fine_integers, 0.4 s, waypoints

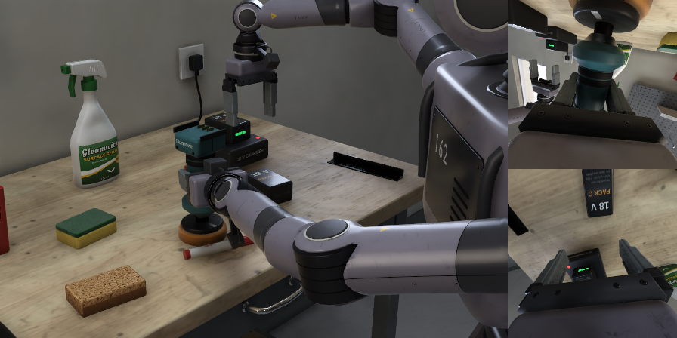R 400 -572 149, -2 3 -100, 78 63 1, 94. L 496 -313 119, 34 -92 -17, 94 34 1, 52. Camera 430 874 616, -2 -93 -38, -100 2 0
39972,-57159,14934,-13416,-28090,-328,9400,49640,-31336,11870,10534,14961,-8725,5178

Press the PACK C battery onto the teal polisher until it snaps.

36811,-48659,11330,-13517,-26221,-1532,9400,49658,-31361,11775,10545,14992,-8691,4183
